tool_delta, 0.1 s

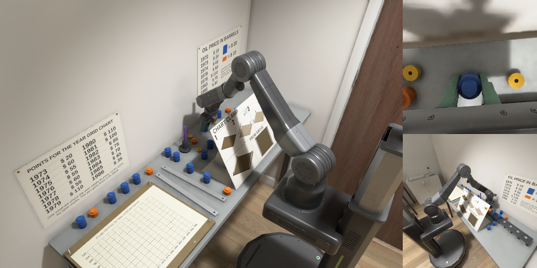R 26 1003 1313, -21 97 15, 59 0 80, 33. Base. Camera 1011, 0 62 78, 100 -1 0

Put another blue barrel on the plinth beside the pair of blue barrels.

R503502488500500500469 B500500500
